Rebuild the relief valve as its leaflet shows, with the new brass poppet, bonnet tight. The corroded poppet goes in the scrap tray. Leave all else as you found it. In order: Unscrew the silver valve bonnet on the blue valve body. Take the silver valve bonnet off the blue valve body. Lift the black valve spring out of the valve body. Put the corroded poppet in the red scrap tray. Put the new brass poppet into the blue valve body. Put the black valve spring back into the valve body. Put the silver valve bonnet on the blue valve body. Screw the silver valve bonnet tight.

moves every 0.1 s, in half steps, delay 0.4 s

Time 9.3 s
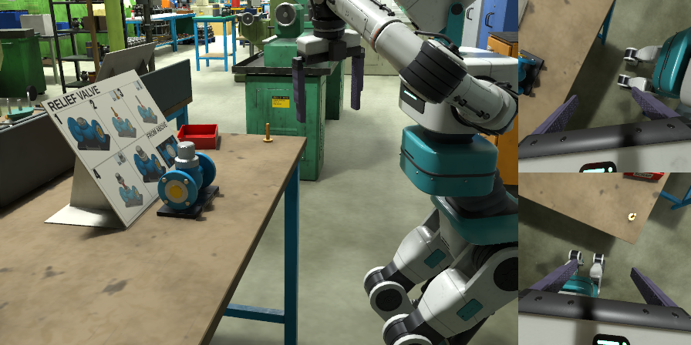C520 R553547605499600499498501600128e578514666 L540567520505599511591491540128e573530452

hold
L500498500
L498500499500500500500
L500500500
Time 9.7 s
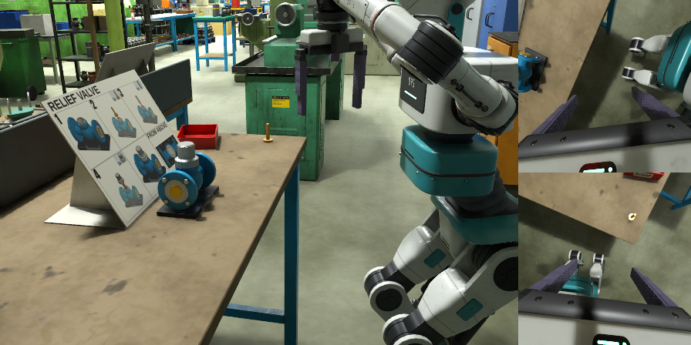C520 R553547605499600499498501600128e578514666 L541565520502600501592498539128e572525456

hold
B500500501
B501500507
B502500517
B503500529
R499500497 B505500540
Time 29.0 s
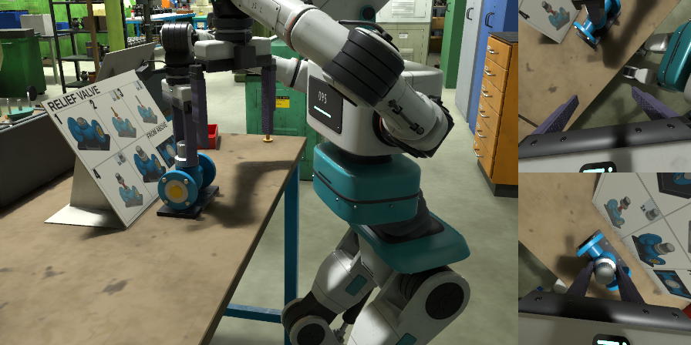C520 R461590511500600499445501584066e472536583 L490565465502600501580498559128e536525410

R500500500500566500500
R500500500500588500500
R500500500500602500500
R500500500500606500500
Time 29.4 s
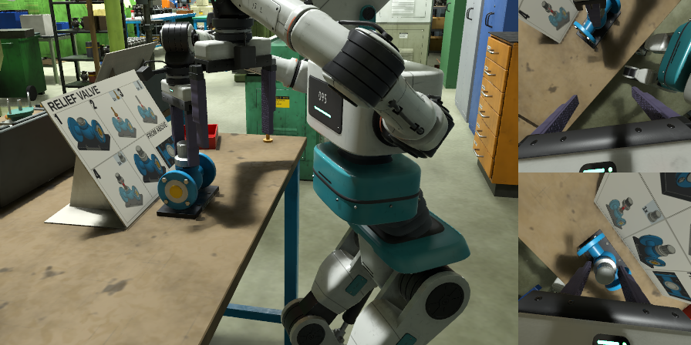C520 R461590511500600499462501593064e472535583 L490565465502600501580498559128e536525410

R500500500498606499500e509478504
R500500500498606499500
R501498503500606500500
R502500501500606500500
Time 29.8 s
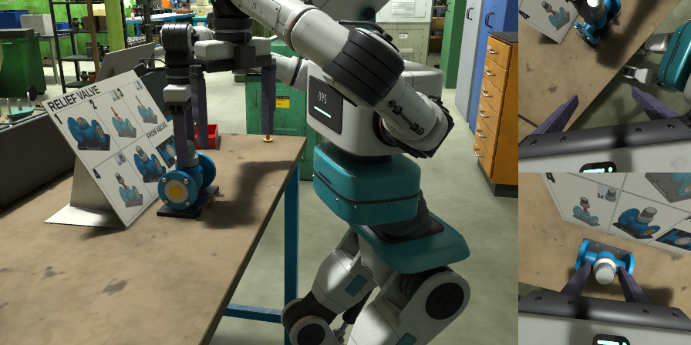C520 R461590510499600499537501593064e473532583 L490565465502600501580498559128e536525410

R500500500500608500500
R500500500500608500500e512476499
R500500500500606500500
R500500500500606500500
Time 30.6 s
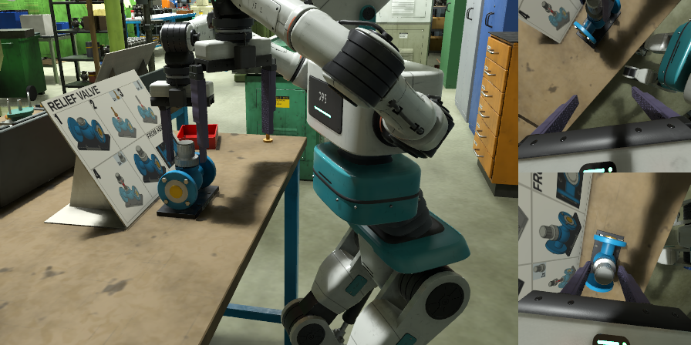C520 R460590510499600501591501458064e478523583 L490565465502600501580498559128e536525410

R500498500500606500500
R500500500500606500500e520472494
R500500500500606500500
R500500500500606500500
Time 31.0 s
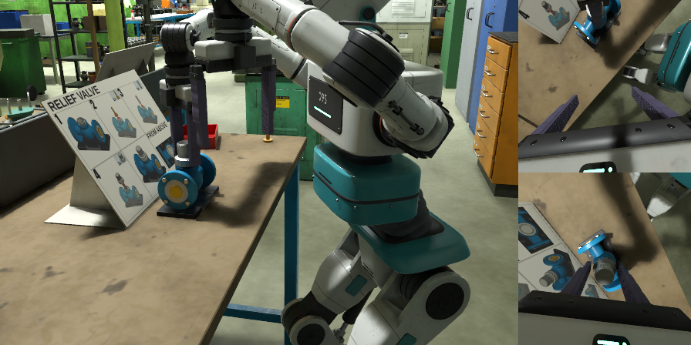C520 R460590510500600501532501405064e481518582 L490565465502600501580498559128e536525410

R500500500500608500500
R500500500500606500500
R500500500500602500500e526472483
R500500500500584500500
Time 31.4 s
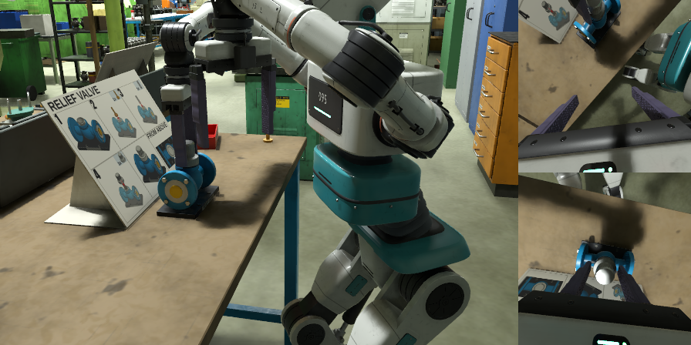C520 R459590510501600501453501412064e485512581 L490565465502600501580498559128e536525410

R501498498500562500460
R500500500500534500460
R500500500500510500460
R500500500
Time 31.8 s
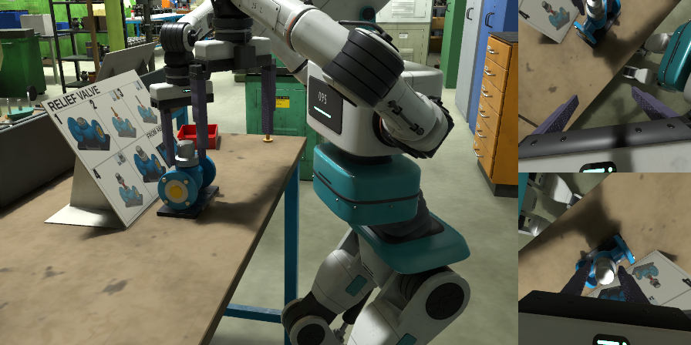C520 R459590511501600500407501462064e490507578 L490565465502600501580498559128e536525410

hold
R500500500500500500460
R500500500500500500490
R500500500500500500490
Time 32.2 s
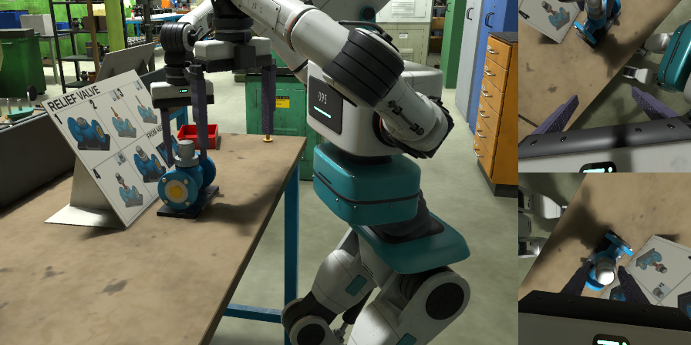C520 R459590511501600500404501471054e491506577 L490565465502600501580498559128e536525410

R500500500500500500490
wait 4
R500500500500466500500
R500500500500430500500
R500500500500410500500
R502500501500398500500
R502500501500394500500
R502500501500394500500
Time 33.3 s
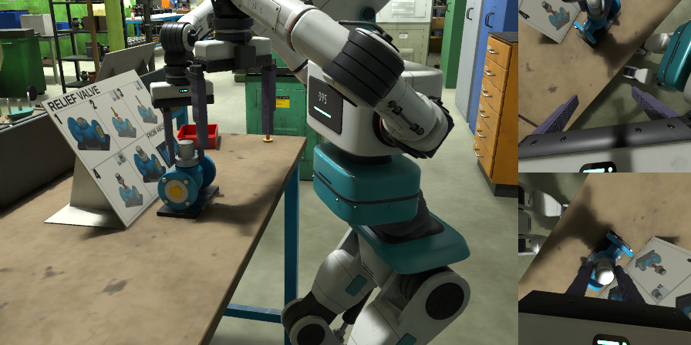C520 R459590511501600500411501455054e489508578 L490565465502600501580498559128e536525410

R502500501500394500500e482522509
R500500500500392500500
R500500500500392500500
R499500502500394500500
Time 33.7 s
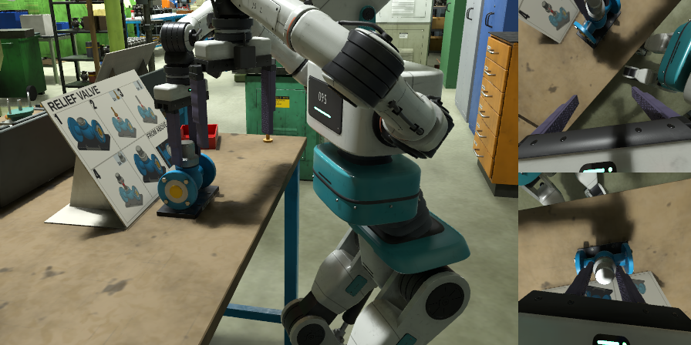C520 R459590510500600501477501403054e484514581 L490565465502600501580498559128e536525410

R499500502500394500500
R499500502500394500500e488520503
R500500500500392500500
R500500500500392500500
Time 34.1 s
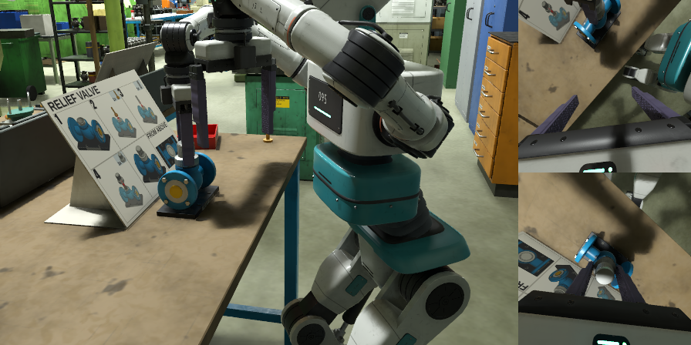C520 R460590509500600501547501412054e480519583 L490565465502600501580498559128e536525410

R500500500500394500500
R500500500500394500500
R500500500500392500500e492514498
R500500500500392500500
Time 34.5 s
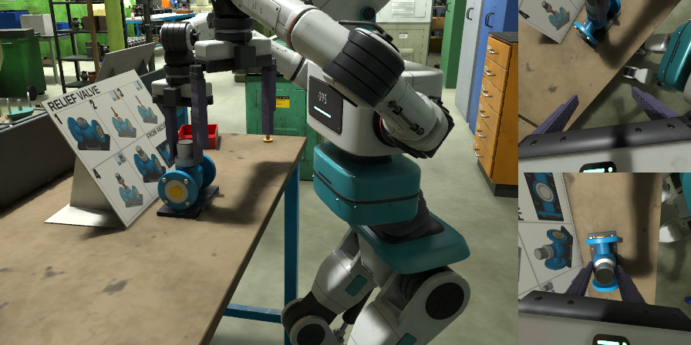C520 R460590509499600500596501473054e477524584 L490565465502600501580498559128e536525410

R500500500500394500500
R500500500499394502500
R500500500499392502500
R500500500499392502500
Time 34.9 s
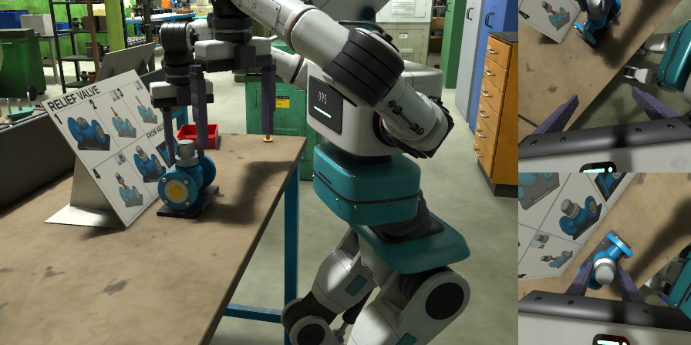C520 R461590510499600500580501560054e475528584 L490565465502600501580498559128e536525410

R500500500500394500500e496512498
R500500500500398500500
R500500500500416500500
R500500500500440500514
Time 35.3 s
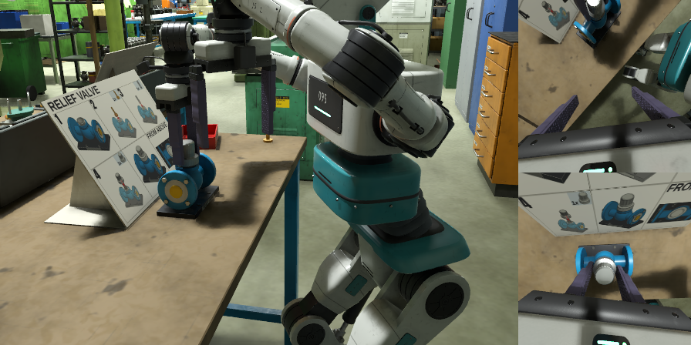C520 R461590511499600499511501599054e473533583 L490565465502600501580498559128e536525410

R500500500500468500510
hold
R500500500500498500500
hold
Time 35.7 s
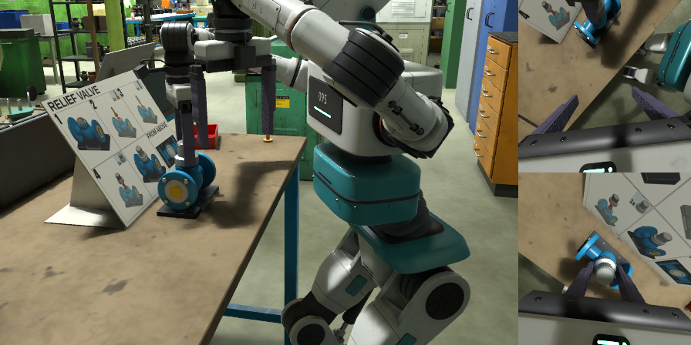C520 R460590511500600499454501589054e472536583 L490565465502600501580498559128e536525410

hold
R501500498500506500500
R500500500500534500500
R500500500500566500500
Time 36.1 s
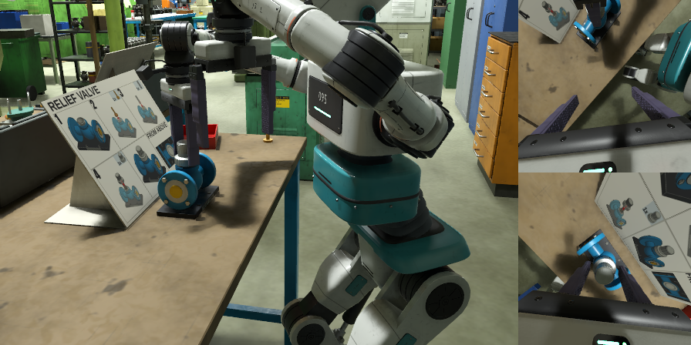C520 R460590511500600499446501584064e472536583 L490565465502600501580498559128e536525410

R500500500500590500500e506482505
R500500500500602500500
R500500500500606500500
R500500500500606500500
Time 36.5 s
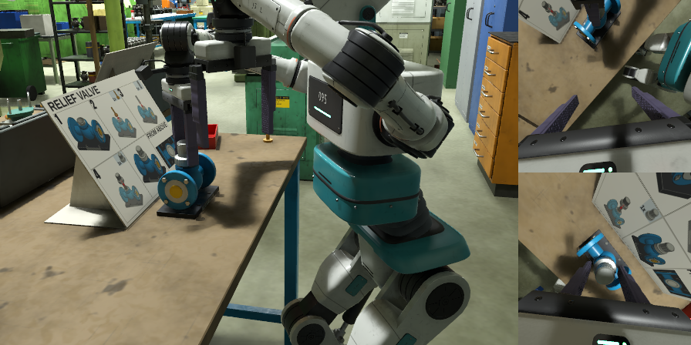C520 R460590511500600499462501592064e472535583 L490565465502600501580498559128e536525410

R500500500500606500500e509480504
R500500500497606501500
R500500500500606500500
R500500500500608500500
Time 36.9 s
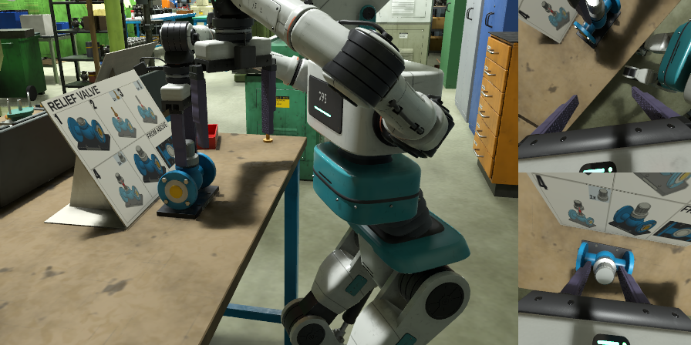C520 R461590511499600500537501593064e474531583 L490565465502600501580498559128e536525410

R500500500500608500500e513476500
R502498501500606500500
R500498500500606500500
R500500500500606500500
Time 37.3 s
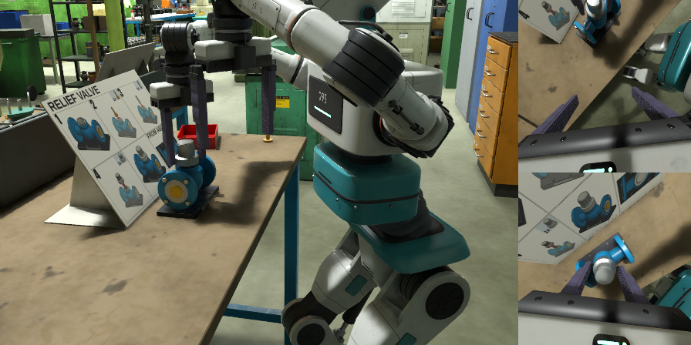C520 R461590510499600500596501527064e476527583 L490565465502600501580498559128e536525410

R500500500500606500500
R500500500499606502500e515472496
R500500500499606502500
R500500500500606500500
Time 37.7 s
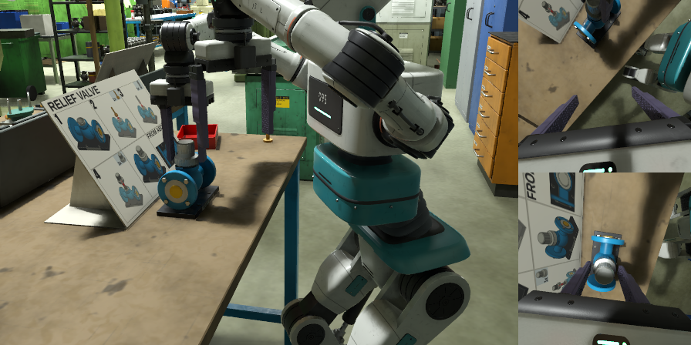C520 R460590509499600501586501449064e478522583 L490565465502600501580498559128e536525410

R500500500500606500500
R500500500500606500500e521472492
R500500500500606500500
R500498500500608500500
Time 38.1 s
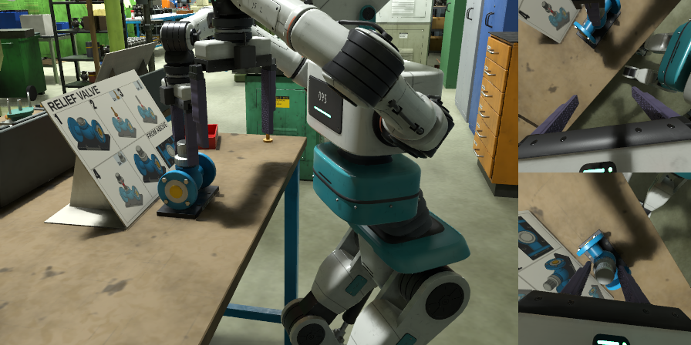C520 R460590510500600501532501405064e481517582 L490565465502600501580498559128e536525410

R500500500500606500500
R500500500500602500500
R500500500500584500500
R500500500500562500460
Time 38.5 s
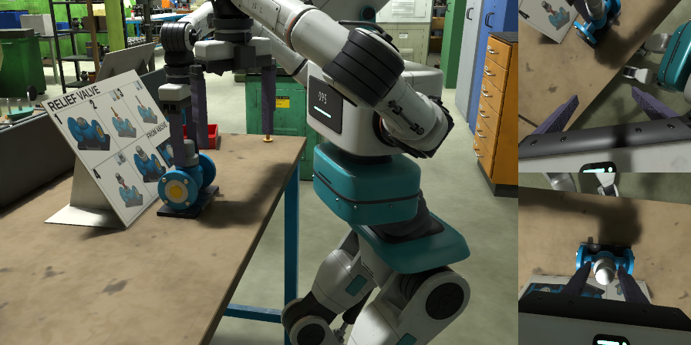C520 R459590510501600501444501417064e486511580 L490565465502600501580498559128e536525410

R500500500500534500460
R500500500500510500460
hold
hold
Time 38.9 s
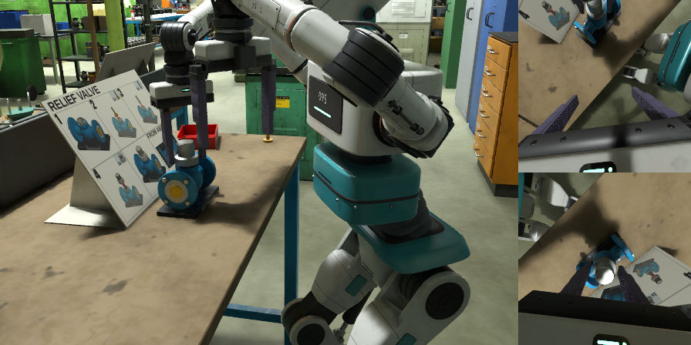C520 R459590511501600500406501467064e490507578 L490565465502600501580498559128e536525410

R500500500500500500460
R500500500500500500490
R500500500500500500490
R500500500500500500490
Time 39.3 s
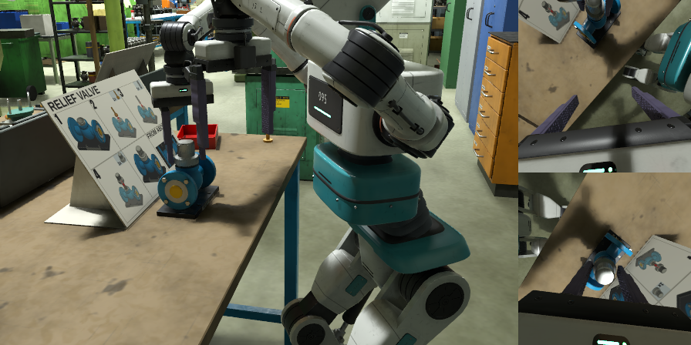C520 R459590511501600500404501471052e490507578 L490565465502600501580498559128e536525410

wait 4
R500500500500466500500
R500500500500430500500e487512509
R500500500500410500500
R500500500500398500500
R500500500500394500500
R500500500500394500500
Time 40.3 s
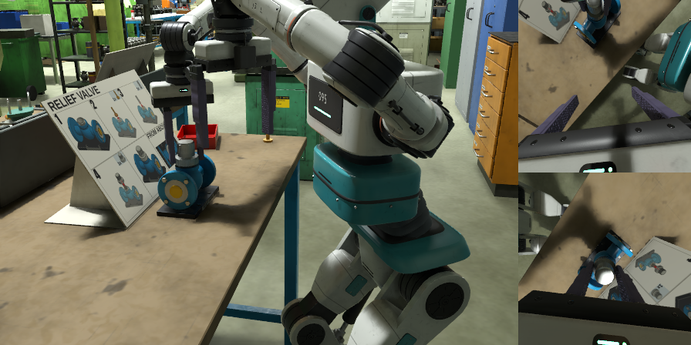C520 R459590511501600500415501448052e489508578 L490565465502600501580498559128e536525410

R500500500500394500500
R502498501501392498500e485522508
R502500501501392498500
R502500501500394500500
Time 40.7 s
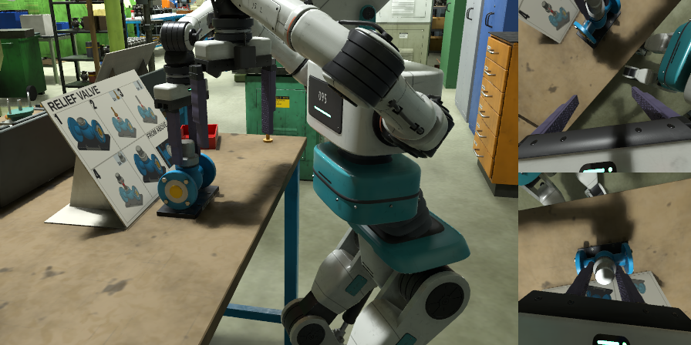C520 R459590510500600501477501403052e484514581 L490565465502600501580498559128e536525410

R502500501500394500500
R502500501501392498500
R500498500501392498500e488520501
R500498500500394500500
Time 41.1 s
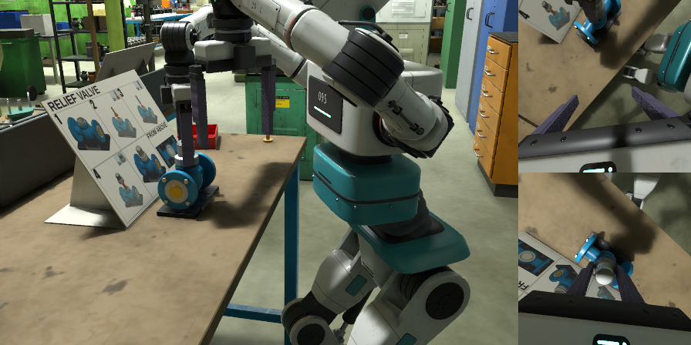C520 R460590509499600501555501417052e480519583 L490565465502600501580498559128e536525410

R500498500500394500500
R500498500500392500500
R500498500500392500500
R500498500500394500500e494514499
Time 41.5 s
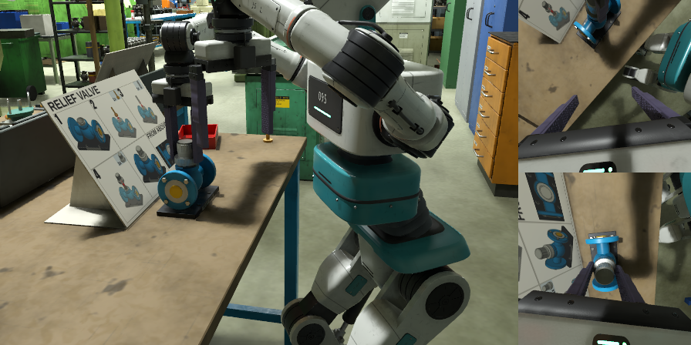C520 R460590509499600501596501473052e477524584 L490565465502600501580498559128e536525410

R500498500500394500500
R500498500500394500500
R498498499500392500500
R498498499500392500500
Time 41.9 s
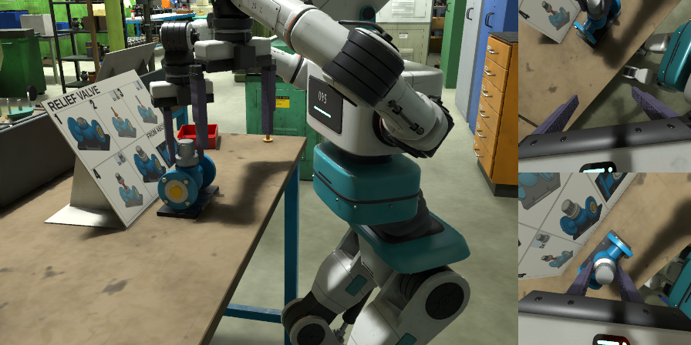C520 R461590510499600500585501552052e475529584 L490565465502600501580498559128e536525410

R500498500500394500500e496512498
R500498500500398500500
R500494500500416500500
R500492500500440500500
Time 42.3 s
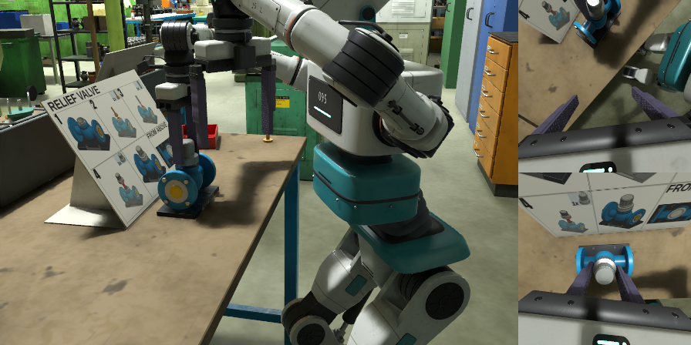C520 R461590511499600499521501598052e473533583 L490565465502600501580498559128e536525410

R500494500499468502500
hold
hold
hold
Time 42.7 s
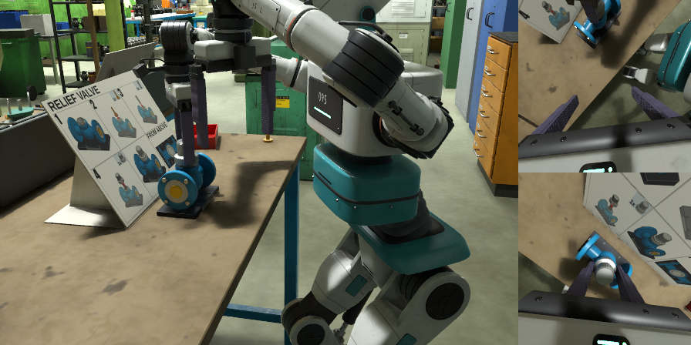C520 R460589511500600499454501589052e472536583 L490565465502600501580498559128e536525410

R501482498500508500500
R501464498500518500500
R503454499500526500500
R500450500500528500500
